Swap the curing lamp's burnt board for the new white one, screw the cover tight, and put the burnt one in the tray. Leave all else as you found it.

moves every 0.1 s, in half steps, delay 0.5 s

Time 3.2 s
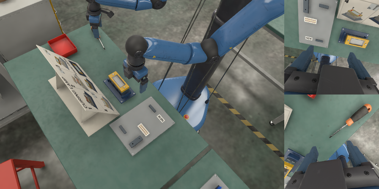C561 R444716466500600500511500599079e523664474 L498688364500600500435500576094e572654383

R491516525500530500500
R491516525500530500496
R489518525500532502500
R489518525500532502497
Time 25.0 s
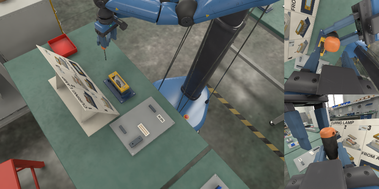C561 R458689418492499400400500508033e540668477 L466683417500600500563500577058e545628406

R519496489
R514496493
R508498496
hold
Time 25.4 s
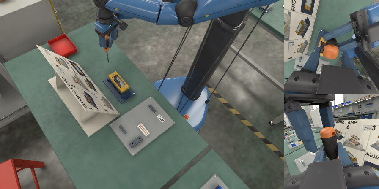C561 R463688415492499400400500508033e545668477 L466683416500600500563500577058e545628406

hold
hold
L500500500500500500460
L500500500500500500460
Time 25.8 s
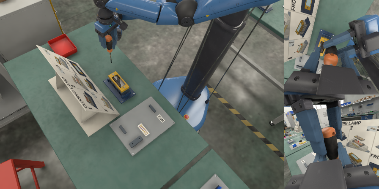C561 R466688413492499400400500508033e548668477 L466683416500600500563500577058e545628406

L500498500500500500460
hold
L502500500500500500460
L502500502500500500468
R500498500500500498500
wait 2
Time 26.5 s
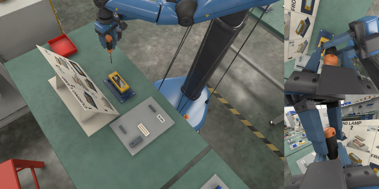C561 R466688413492499400400500508033e548668477 L466683416500600500563500577039e545628406

hold
hold
hold
R500500500500500500527
